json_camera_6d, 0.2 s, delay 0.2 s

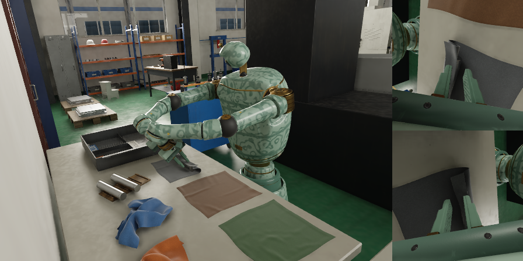R -133 109 1298, 53 66 53, 67 -71 22, 22. L -55 144 1176, 53 66 53, -67 71 -22, 22. Base. Camera 570, -7 -94 -32
{"right": {"position": [-0.133, 0.109, 1.298], "rotation": [-0.522, -0.244, 0.817, 0.670, -0.710, 0.216], "gripper": 0.022}, "left": {"position": [-0.055, 0.144, 1.176], "rotation": [0.521, 0.240, -0.819, -0.669, 0.710, -0.218], "gripper": 0.022}, "base": [0.000, 0.000, 0.000]}

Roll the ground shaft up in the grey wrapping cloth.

{"right": {"position": [-0.141, 0.088, 1.294], "rotation": [-0.522, -0.239, 0.819, 0.739, -0.605, 0.295], "gripper": 0.022}, "left": {"position": [-0.056, 0.126, 1.161], "rotation": [0.523, 0.251, -0.815, -0.742, 0.605, -0.289], "gripper": 0.022}, "base": [0.000, 0.000, 0.000]}
